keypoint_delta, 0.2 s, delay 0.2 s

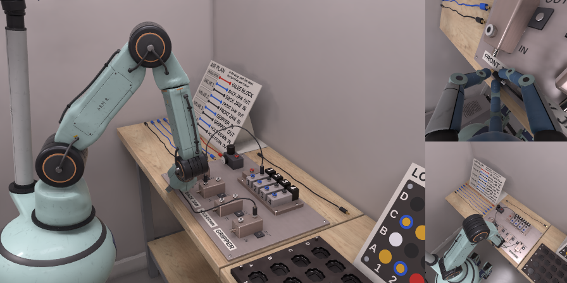R -132 737 1197, -26 67 70, 23 74 -63, 15, tips 0 -19 147, 13 6 148, -12 6 146. Camera 755, -1 44 90, 100 2 0

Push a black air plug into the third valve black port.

R499496499503512492496490510t500500500i495500498m507497500
